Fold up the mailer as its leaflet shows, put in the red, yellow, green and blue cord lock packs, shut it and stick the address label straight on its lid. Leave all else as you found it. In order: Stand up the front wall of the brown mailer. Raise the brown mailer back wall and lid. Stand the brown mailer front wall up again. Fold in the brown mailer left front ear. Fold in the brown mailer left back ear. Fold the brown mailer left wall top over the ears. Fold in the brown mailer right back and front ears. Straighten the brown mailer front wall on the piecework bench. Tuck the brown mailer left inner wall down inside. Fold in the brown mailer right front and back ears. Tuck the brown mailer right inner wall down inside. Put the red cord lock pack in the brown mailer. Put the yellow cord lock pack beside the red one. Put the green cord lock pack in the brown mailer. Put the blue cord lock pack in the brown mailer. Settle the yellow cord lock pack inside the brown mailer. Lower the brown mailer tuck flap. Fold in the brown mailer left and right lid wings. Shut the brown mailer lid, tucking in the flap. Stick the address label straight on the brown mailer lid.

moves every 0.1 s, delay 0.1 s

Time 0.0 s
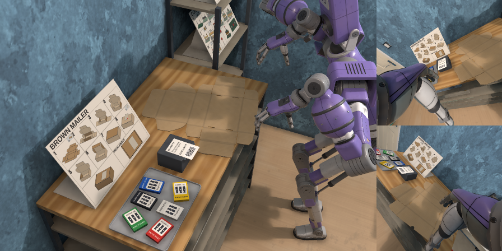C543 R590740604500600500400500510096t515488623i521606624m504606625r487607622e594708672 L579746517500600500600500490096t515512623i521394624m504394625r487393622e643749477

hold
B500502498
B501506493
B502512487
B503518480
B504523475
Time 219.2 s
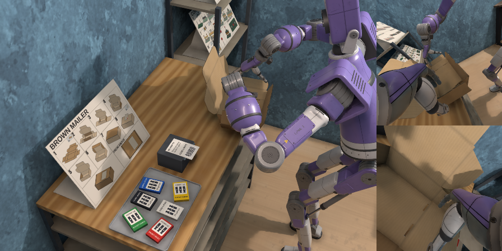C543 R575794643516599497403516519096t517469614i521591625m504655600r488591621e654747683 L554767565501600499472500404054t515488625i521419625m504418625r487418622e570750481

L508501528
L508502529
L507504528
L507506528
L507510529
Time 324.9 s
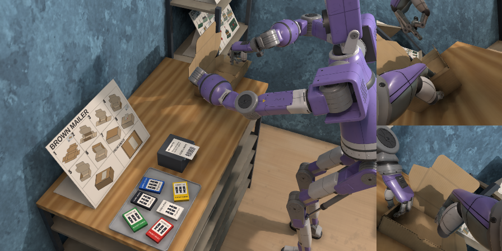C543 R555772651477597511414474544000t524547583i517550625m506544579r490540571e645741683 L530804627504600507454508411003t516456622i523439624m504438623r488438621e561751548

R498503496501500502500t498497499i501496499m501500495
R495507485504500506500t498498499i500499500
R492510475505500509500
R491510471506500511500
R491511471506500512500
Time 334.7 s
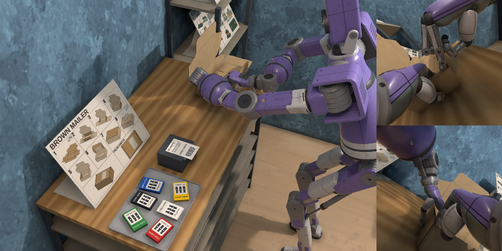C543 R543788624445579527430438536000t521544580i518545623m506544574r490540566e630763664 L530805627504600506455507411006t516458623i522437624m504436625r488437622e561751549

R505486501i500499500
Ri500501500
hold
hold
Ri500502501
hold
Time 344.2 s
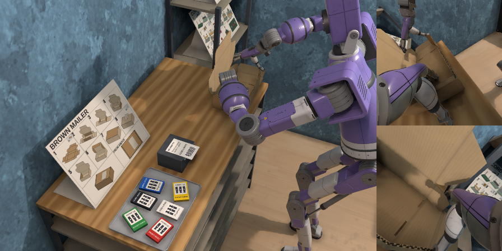C543 R575801677500600500406500533096t508464606i521630607m504630608r488631605e670737687 L554805610495599487467486407096t515512623i521395624m504391625r488393621e561759523

Rt513499500
Rt513500500 Lm498494499
R499503498500502501500t513500500
R502503499500504501500t513500500 L500507499m498494499
R506503500500506501500
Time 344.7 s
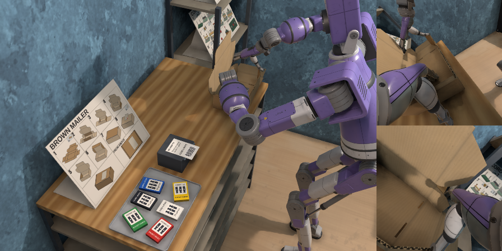C543 R575800677500600500406500534096t514463605i521630607m504630608r488631605e669737687 L554805610495599487467486407096t515512623i521395624m504391624r488393621e561759523

R508504498 Lm498495500
R508505494501503500500
R507504494 Lm498496500
R505503494t504501500
R502503493t502501501i500499500 Lm498497501
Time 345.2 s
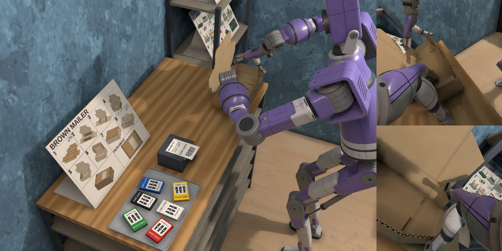C543 R579801675500600500408500539096t524463605i521631607m504630608r488631605e672736687 L554805610495599486467486407096t515512623i521395624m504390624r488393621e561759523

R499503493t500501501 Lm498498501
Rt498501501
Rt497501501
Rt496501501 Lm499498501
Rt495501500i501499501
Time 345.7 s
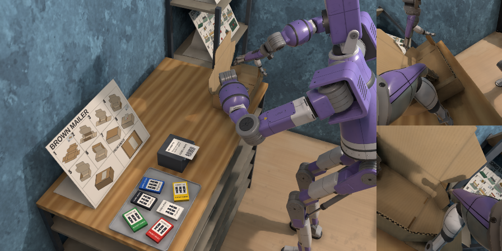C543 R579802673500600500408500539096t522463606i520630606m504630608r488631605e672737687 L554805610495599487467486407096t515512623i521395624m504391625r488393621e561759523

Rt493501500m500497503r500497502 Lm499499501
Rt495500500i501500501m500492507r500492507 L500509499m499499500
R498500500m500488510r500489510 L500510499
R497500500m500487509r500489509
R496499500m500487508r500487508 Lm498499501
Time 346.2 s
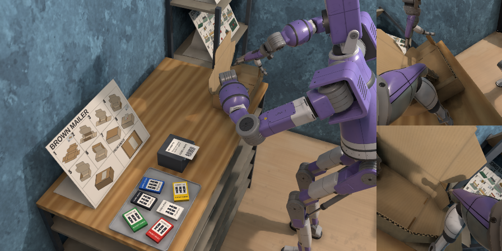C543 R579802673500600500408500539096t515463606i521631606m504623615r488623611e672737687 L554805610495599487467486407096t515512623i521395624m504392624r488393621e561759523

R496499500m500487507r500487507
R496499500m500488505r500488505
R496500499m500489502r500489502
R496501498t500505504i500495503m500501500r500506497
R496501497t501517511i499488506m500499500 Lm499499502
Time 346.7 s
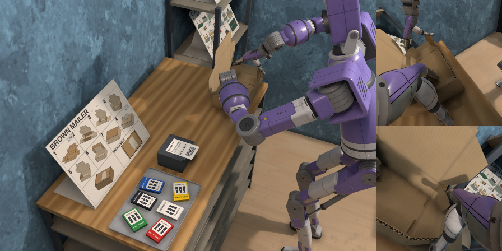C543 R577801673500600500408500539096t514463606i521630607m504602625r488602621e670738687 L554805610495599487467486407096t515512623i521395624m504392624r488393621e561759523

R496501495t502529516i499482509m500493501
R496501493t503528512i500484507m500489501 Lm499499502
R495502491t503520506i501486506m500487500
R495503490t502524504i501481508m500487499r500494503
R494502490t501523502i501481508m500489499r500489504
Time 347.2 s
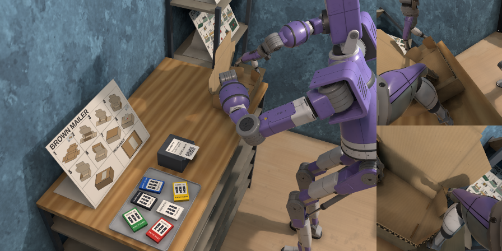C543 R575801670500600500408500539087t515498624i519608618m504591626r488613618e668739687 L554805610495599487467487407096t515512623i521395624m504393625r488393621e561759523

R494502490t501526500i501482507m500490499r500487503 Lm498499501
R495501490t502529499i500477506m500489498r500486501
R497501493t503529494i500475500m500493499r500487500
Rt502513495i501483497m500499500 Lm498499500
Rt500496498i501496497m500505501
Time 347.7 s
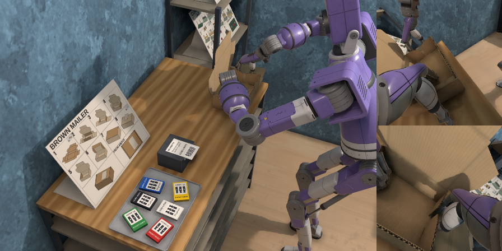C543 R573801665500600500408500539025t516536624i520576627m504575623r488593622e665741686 L554805610495599487467487407096t515512623i521395624m504393625r488393621e561759523

Rt499481503i501509500m500508501
Rt499475504i501514501m500508501
Rt499478503i500513501m500507501
Rt500486501
R499501499 Lm499500502
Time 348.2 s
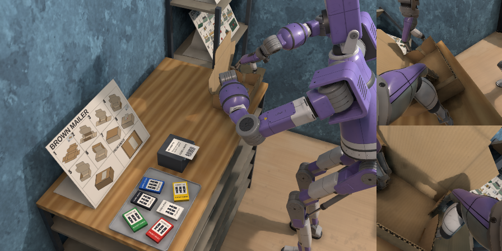C543 R573801665500600500408500539052t514517624i521582625m504585625r488589622e665742686 L554805610495599487467486407096t515512623i521395624m504392624r488393621e561759523

R497501495
R496502491t501497500i501502500
R495502489
R495501489t501497500
R495501489e492501498
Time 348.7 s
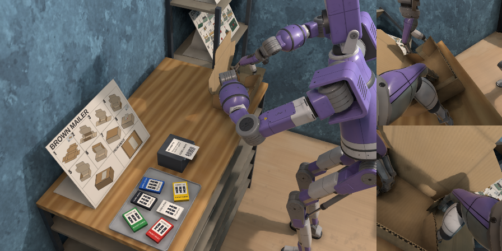C543 R572801662500600500408500539063t514509625i521586626m504587625r488589622e663743686 L554805610495599487467486407096t515512623i521395624m504393625r488393621e561759523

R495500490i500501500m500501500
R494500490
R495502490
R496501492500500500500t501498500
R496501494
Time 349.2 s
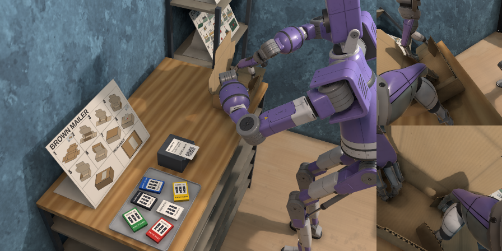C543 R570801656500600500408500539064t514508625i521587626m504588625r488589622e658744684 L554805610495599487467487407096t515512623i521395624m504393625r488393621e561759523

R497501497
hold
Lm498500501
hold
R499501499
R498500497
R498500496
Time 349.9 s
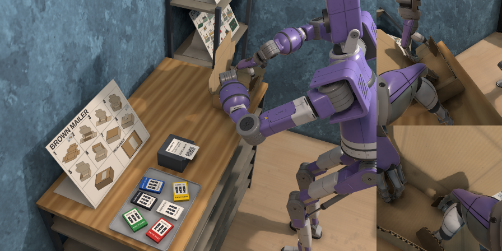C543 R569801655500600500408500539066t514507625i521587626m504588625r488589622e657745684 L554805610495599487467487407096t515512623i521395624m504393625r488393621e561759523

R500500502
R503500511
R507500520
R510500526
R512498529
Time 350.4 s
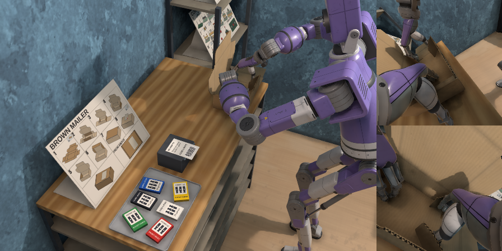C543 R571801658500600500408500539066t515507625i521587626m504588625r488589622e660744685 L554805610495599487466487407096t515512623i521395624m504392625r488393621e561759523

R512496531
R512495531
R511495528t500499500i500501500
R498501498 L499501500500500500500
Lm499500501
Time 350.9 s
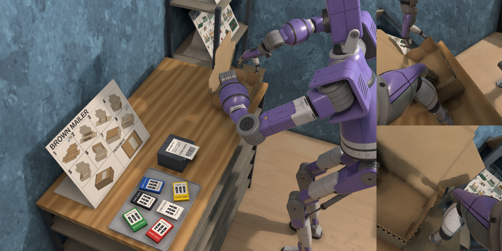C543 R577799674500600500408500539066t515506625i521588626m504588625r488589622e671737687 L554805610495599487466487407096t515512623i521395624m504393625r488393621e561759523

L499501501
Lm500501500
hold
R500501500 Lm501501500
R503498507
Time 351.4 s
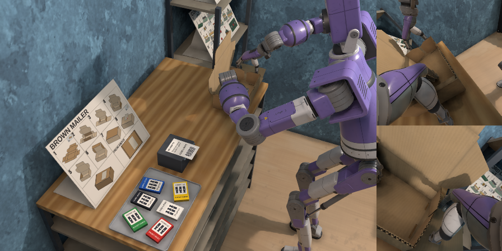C543 R576800671500600500408500539067t515506625i521588626m504588625r488589622e669739687 L554805610495599488466487407096t515512623i521395624m503393626r488393621e561759523

R506496517
R505496515
hold
R500500500500499500500
Lm501501500
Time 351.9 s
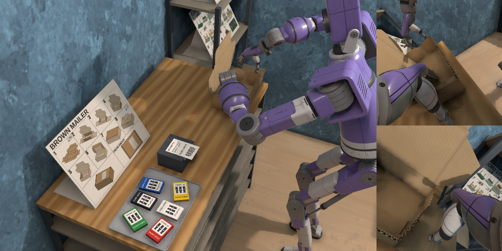C543 R577798676500600500408500539067t515506625i521588626m504588625r488589622e672736687 L554805610495599488467487407096t515512623i521395624m504393625r488393621e561759523

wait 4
R500500499
hold
hold
hold
Re501504499 Lm500502500
Re502511497
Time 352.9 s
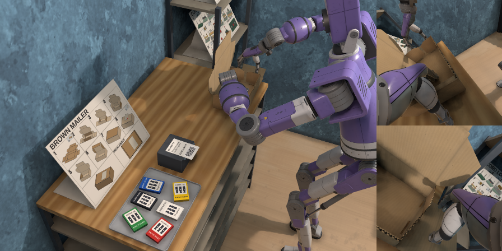C543 R577798676500600500408500538067t515506625i521588626m504588625r488589622e672736687 L554805610495599488467487407096t515512623i521395624m504393625r488393621e561759523

Re503516495
Re503518494
Re503519493
Re503520492
Re502522491 Lm500500501
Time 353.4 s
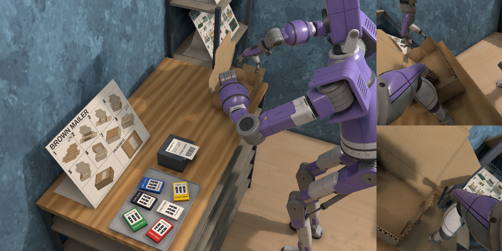C543 R577798676500600500408500538067t515506625i521588626m504588625r488589622e673745685 L554805610495599488466487407096t515512623i521395624m504394625r488393621e561759523

Re502524489
Re501526487
Re499527485 Lm500499500
Re498529482
Re496530480
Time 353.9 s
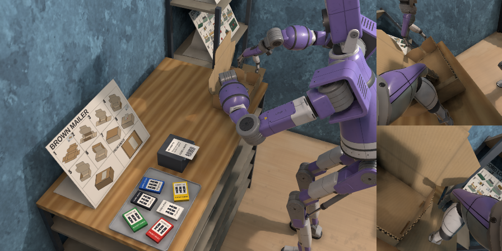C543 R577798676500600500408500538067t515506625i521588626m504588625r488589622e674758678 L554805610495599488466487407096t515512623i521395624m504394626r488393621e561759523

R500501501t500497500i500502500m500502500r500502500e496529479 Lm500499500
R509502509501496503500t500492500i500508500m500508500r500507500e512513488 Lm500498500
R519502520502492506500t500487500i500513500m500513500r500512500
R524501524502490507500t501484498i500512499m500516499r500512500
R524501524502489507500t501484494i500515494m500517496r500517496
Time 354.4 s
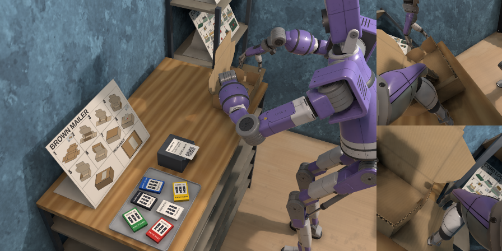C543 R581799680495600501406495532085t514497625i521597626m504596626r488597622e680766671 L554805610495599488466487407096t515512623i521395624m504394625r488393621e561759523

R524501524502488508500t500484493i500513493m500517493r500517493
R525501524501489508500t499484491i500519489m500513492r500517490e533477501 Lm500498499
R525504524501489508500t497483488i500520486m500517487r500514490
R525508524501489508500t499488490i500515486m500512490e521490495
R524513521501490509500t501493494m500509493r500508493
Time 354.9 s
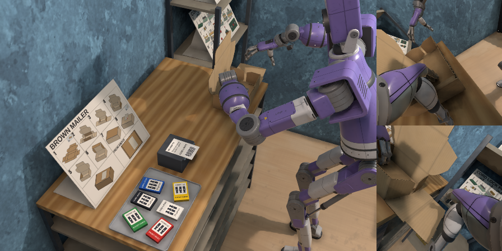C543 R593799692482598501403482513096t515474616i521618618m504619617r488620613e699754673 L554805610495599488466487407096t515512623i521395624m504393625r488393621e561759523

R523518519500490510500t502496496
R523523518500490511500t501498497m500501499 Lm499498500
R522527516500490512500t500499498
R519528514500490512500 Lm499499501
R515527513499490512500
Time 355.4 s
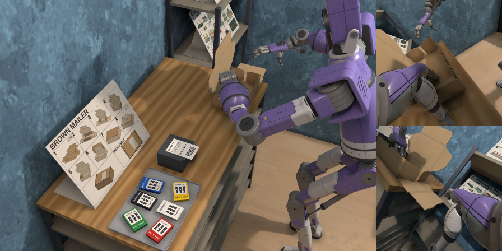C543 R607810704461592496408461493096t515463606i521629606m504630608r488630604e702765663 L554805610495599488466487407096t515512623i521395624m504392625r488393621e561759523

R511529511499491511500
R506529508499492510500
R500528505498492509500
R495527502498493508500 Lm500499500
R492525497498494507500 Lm501500500
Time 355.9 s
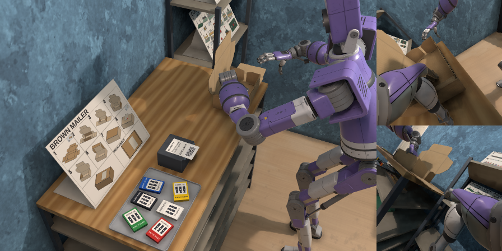C543 R611823709444582486421442481096t515463606i521629606m504630608r488631604e684774663 L554805610495599488466487407096t515512623i521395624m504393625r488393621e561759523

R489523492499496505500
R487519488499497502500
R486513486499498501500
R486508486500499500500
R487504486
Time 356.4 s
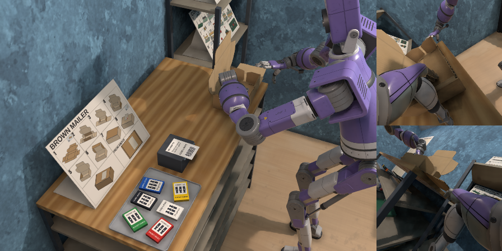C543 R604835703436574478430433476096t515463606i521629606m504630608r488631604e663772668 L554805610495599488466487407096t515512623i521395624m504393625r488393621e561759523

R490501489 Lm500501500
R495500495
hold
Lm500501500
hold
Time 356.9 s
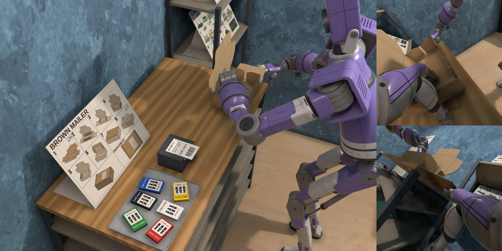C543 R600836699437574478430433475096t515463606i521629606m504630608r488631604e668777662 L554805610495599488467487407096t515512623i521395624m504393625r488393621e561759523

L500501499
L499503499
L499504499m500502500
L499506499
L499507499
L499508498
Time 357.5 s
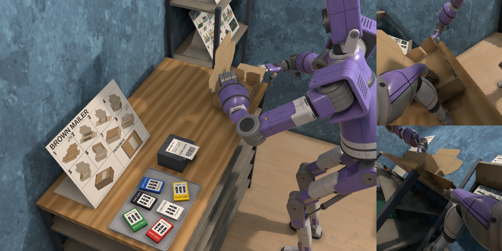C543 R600836699437574478430433475096t515463606i521629606m504630608r488631604e668777662 L554806610495599489466488407096t515512623i521395624m504393624r488393621e561759523

L499508498m499502502
hold
Lm499502503
hold
hold
R499494501
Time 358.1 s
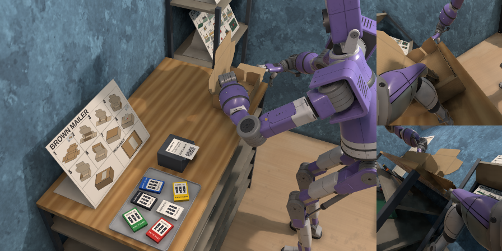C543 R600836699437574478430433475096t515463606i521629606m504630608r488631604e668777662 L554806610496599491466490406096t515512623i521395624m504393625r488393621e562760522

R500488502
R500486502
R500486501
R499486501500499500500
R499486502500498500500 Lm498501502
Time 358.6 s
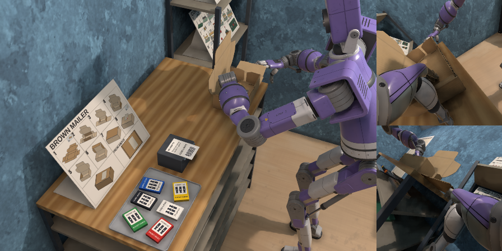C543 R600830699437575478430433475096t515463606i521629606m504630608r488631604e674778661 L554806611496600491466490406096t515512623i521395624m504393625r488393621e562760522

R499486502500497500500
R499485501499497500500
R498480500500495500500e506492508
R497474500501492499500
R495470498501489498500m500501499
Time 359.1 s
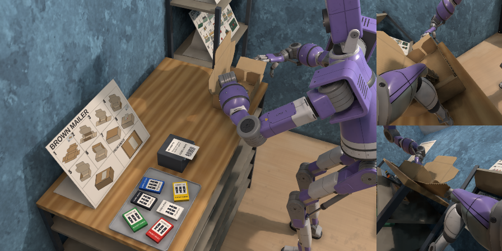C543 R600821699439575475431434471096t515463606i521629606m504630609r488631604e677776663 L554805610496600491466490406096t515512623i521395624m504393625r488393621e562760522

R493471495501488498500
R495481496500492499500i501501500m501502499
hold
Lm498500502
hold
Rm500501500 Lm498500501
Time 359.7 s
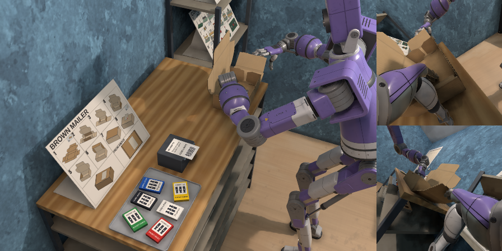C543 R598810698445577467434436460096t515463606i521629607m504631608r488631604e676771668 L554805611496600491466490406096t515512623i521395624m504394626r488393621e562760522

hold
R499500501
R498499501
Ri500501500 Lm498500501
Rm499500500
hold
Rm500499500
R497495498501497499500
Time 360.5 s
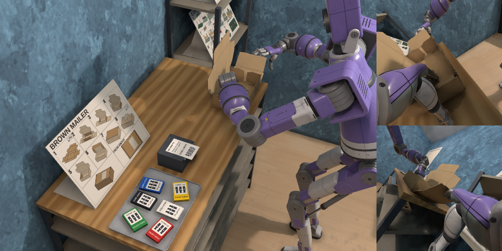C543 R598809698445577467435436460096t515463606i521629608m504631608r488631604e676771668 L554805610496600491466490406096t515512623i521395624m504393625r488393621e562760522

R493485494502491498500
R491479491502487496500i500502499 Lm498499501
R490480489502486496500i501502498
R489484489503486497500
R489486489503486497500
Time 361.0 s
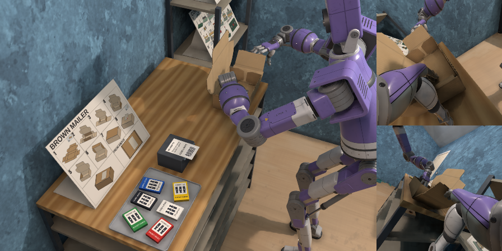C543 R595802694455580461440440448096t515463606i520630608m504630608r488631604e672767672 L554805610496600491466490407096t515512623i521395624m504393625r488393621e562760522

R492490492502490497500
R496495496501495498500i502501499
hold
hold
hold
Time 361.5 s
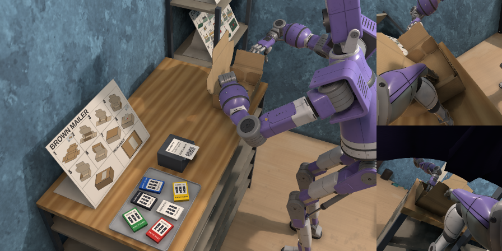C543 R592797690464583458446444437096t515463606i521630606m504630608r488631604e667764674 L554805610496600491466490407096t515512623i521395624m504393625r488393621e562760522

R495495498501495500500t500505506i500494505m500494505r500495505
R490488495502490499500t500512510i500489510m500489509r500489509
R487483491502489499500t500512509i500489509m500488510r500488510
R487482488502489498500t500509506i500489508m500488508r500488509 Lm498499500
R488482487502490498500t500506504i500488508m500488508r500488508
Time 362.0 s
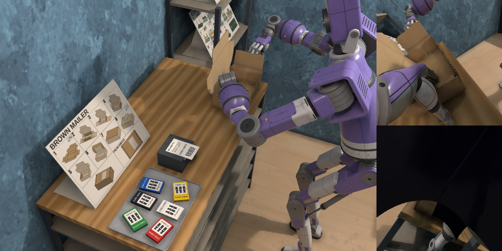C543 R589791687471584455454446429096t515475615i521618617m504619618r488619614e661762676 L554805610496600491466490407096t515512623i521395624m504393625r488393621e562760522

R488482487502491499500t500504502i500490506m500488506r500487506
R488484484502492499500t500503502i500488505m500488504r500487503
R488487482501493499500t500505502i500489502m500488501r500488501
R489488481500495500500t500508504i501491501m500488500r500489500 Lm498500502
R491489481500497500500t500508504i501491500m500488500r500487500
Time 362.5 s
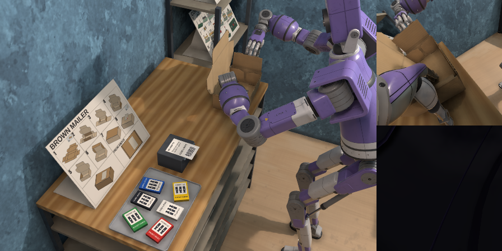C543 R583782678480587454465450421096t515483620i521597626m504598625r488599621e653760676 L554806610496599491466490407096t515512623i521395624m504393624r488393621e562760522

R492491483t500510504i500489500m500488500r500487500e501502500
R493493487t500511502i500490500m500490500r500494500 Lm499500502
R496497494t500510501i500497500m500495500r500495500
Rt500510500i500496500m500498500
Rt500510500
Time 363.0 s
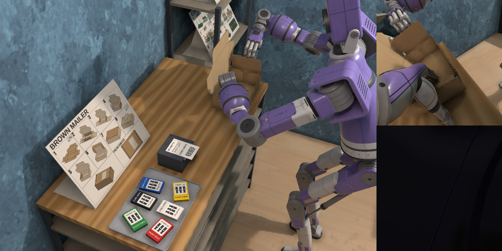C543 R580779671481587454466450420070t515499625i521585626m504583625r488584621e653761675 L554805610496600491466490406096t515512623i521395624m504393625r488393621e562760522

R500501500t500510500
Rt500502500i500498500m500498500 Lm498499501
Rt501515499i500490499m500494499
Rt502531495i499481497m500490498
Rt503538491i499480496m500490498
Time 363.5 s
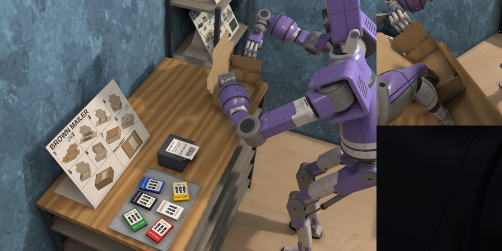C543 R580779671480587454466450420054t515510625i521578626m504580625r488583621e654761675 L554805610496600491466490406096t515512623i521395624m504393625r488393621e562760522

R499501501t499489501i500511501m500507502
Rm500511502
R499501501
hold
Rm500502500
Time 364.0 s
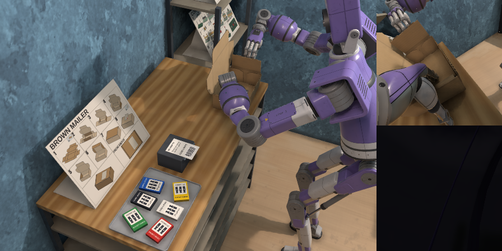C543 R580779671480587454466450420052t515514625i521581626m504582625r488583621e654761675 L554805610496600491466490406096t515512623i521395624m504393625r488393621e562760522

hold
R498500499
R498500496
R497501493
R496501491 Lm498499500
R495502490m499500500
